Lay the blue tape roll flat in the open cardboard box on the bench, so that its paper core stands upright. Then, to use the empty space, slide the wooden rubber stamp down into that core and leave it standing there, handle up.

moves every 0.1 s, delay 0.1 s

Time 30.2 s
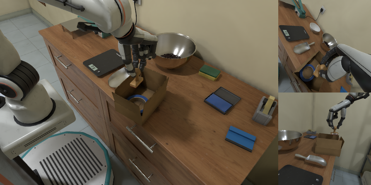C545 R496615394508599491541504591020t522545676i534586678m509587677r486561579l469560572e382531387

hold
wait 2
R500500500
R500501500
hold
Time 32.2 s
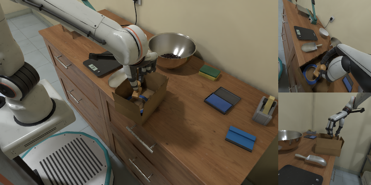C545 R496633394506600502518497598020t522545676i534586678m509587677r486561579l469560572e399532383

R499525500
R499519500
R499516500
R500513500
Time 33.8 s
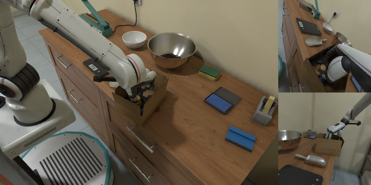C545 R496652394506600502518497598023t522543677i534587678m509587678r486561579l469560572e407534381

Rt500498500i500503500m500503500
Rt500491500i500508500m500508500r500500504l501498504
Ri499508500m500508500r500498505l500498504
Rt500495500m500506500r500497510l501497508
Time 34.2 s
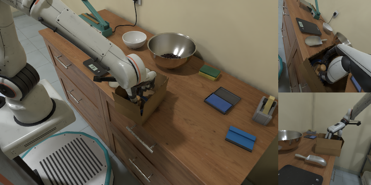C545 R496653394506600502518497598036t522537677i534594678m509594678r486560582l469558574e407534381

Ri500503500m500503500l500499505
Ri500501500r500500505l500500504
Rr500500503l500500502
R499494500r500500503l501500502
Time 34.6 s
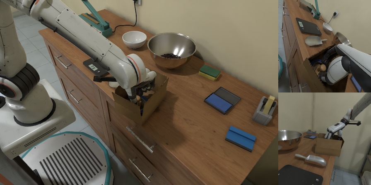C545 R496653394506600502518497598043t522534677i534598678m509599678r486558590l469557581e407534381

R499485500l501500502
R500474500r500499502l501500502
R500464500l500499502
R499458500
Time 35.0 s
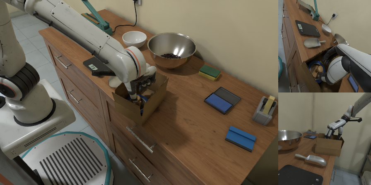C545 R496644394507600502518497598043t522534677i534598678m509599678r486557594l470556583e404533382

R499455500
R500456500
R500457500l501500500
R500464500
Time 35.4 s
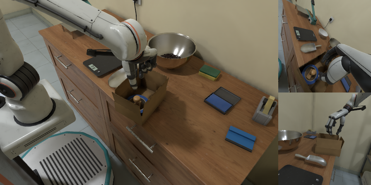C545 R496623394507600501518497598043t522534677i534598678m509599678r486557594l469556584e394532384

R500472500
R500483500
hold
R500499501
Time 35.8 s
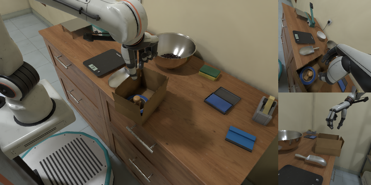C545 R496615394507600501518497598043t522534677i534598678m509599678r486557594l470556584e393532385

hold
hold
hold
hold
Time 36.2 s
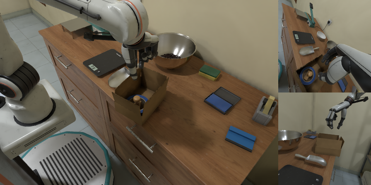C545 R496615394506600501518497598043t522534677i534598678m509599678r486557594l470556584e393532384

hold
hold
hold
hold
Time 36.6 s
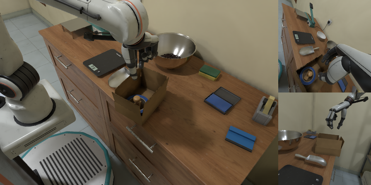C545 R496615394506600502518497598043t522534677i534598678m509599678r486557594l470556584e393532384

hold
hold
hold
hold
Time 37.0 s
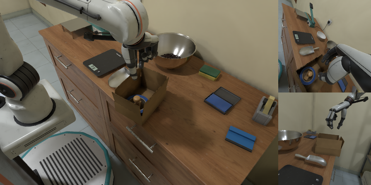C545 R496615394506600502518497598043t522534677i534598678m509599678r486557594l470556584e393532384

done
